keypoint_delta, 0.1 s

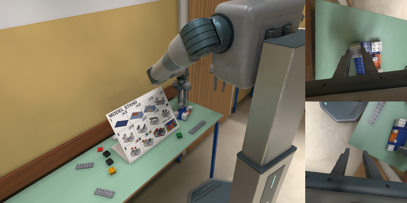R 380 645 1152, 0 100 0, -90 0 44, 39. L 151 798 1276, 0 100 0, 90 0 -44, 30. Base. Camera 853, -4 52 85, 100 8 0

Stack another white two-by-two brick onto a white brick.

R500500500496500502504500498 L501501498472500514527500487 B500500500
